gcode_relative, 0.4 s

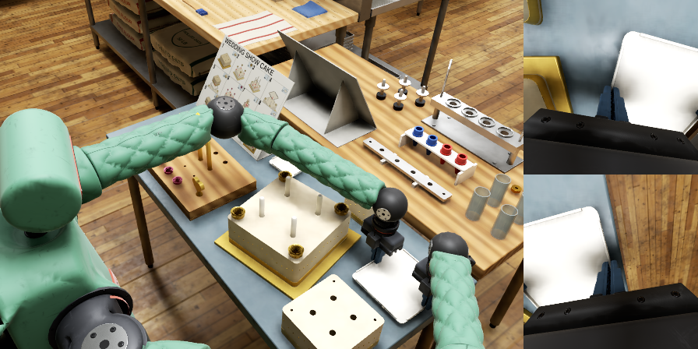R 828 -382 31, 0 0 -100, -1 -100 0, 3. L 829 -198 30, 0 0 -100, -1 -100 0, 3. Base. Camera 16 -749 1151, 45 60 -66, 81 -59 1

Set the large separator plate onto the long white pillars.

T1 G91 G1 X-4.0 Y6.8 Z83.3 A0.0 B0.0 C0.0 S0.4
T2 G91 G1 X-4.2 Y6.0 Z83.3 A0.0 B0.0 C0.0 S0.0
